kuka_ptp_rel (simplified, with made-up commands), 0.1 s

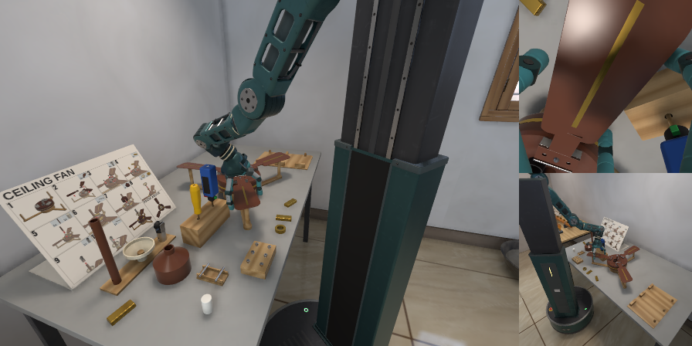R joints 70 24 44 -33 -101 -45, 131 -344 829, -10 4 -99, 92 -37 -10, 122, tips 0 -69 152, 60 35 153, -61 35 152. Torso joints 842. Base. Camera 422 342 1249, -43 -80 -41, -87 49 -3

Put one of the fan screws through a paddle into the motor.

PTP_REL {A1 0.00, A2 -0.92, A3 3.16, A4 -0.26, A5 -1.88, A6 -1.25}
GRIP(123.1)
